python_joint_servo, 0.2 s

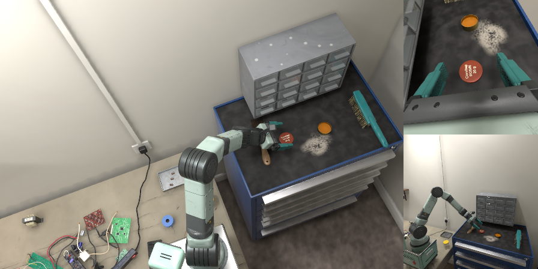R joints 21 29 -23 115 -91 30 -47, 327 -490 71, -1 -83 -56, -100 2 0, 93. Camera -267 -123 1519, 45 -3 -89, -32 -94 -13
arm.servo_j([0.368, 0.507, -0.409, 2.000, -1.584, 0.529, -0.822])
arm.gripper.move(0.093)

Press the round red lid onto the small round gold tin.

arm.servo_j([0.381, 0.551, -0.410, 1.977, -1.613, 0.515, -0.782])
arm.gripper.move(0.078)
